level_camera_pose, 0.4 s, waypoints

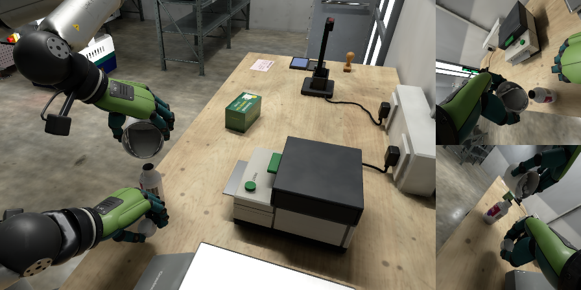R -139 449 357, 33 92 22, 39 -35 85, 22, tips 15 28 124, 20 65 125, 5 65 125, -12 60 121, -27 62 109. L -154 336 490, -6 93 37, -99 0 -17, 70, tips 14 -8 125, 21 -92 126, 4 -93 126, -13 -91 122, -27 -93 108. Camera 502, -1 59 81, 100 1 0
R465612339533592522539465585022t500500500i500500500m500500500r500500500l500500500 L462584373494593537401500483070t500500500i500500500m500500500r500500500l500500500

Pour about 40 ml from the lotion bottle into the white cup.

R467612341537590524542461582006t503528490i500479492m501492497 L462584373494592538401500483055t503460492i499528499m500509499r500505500l500499500
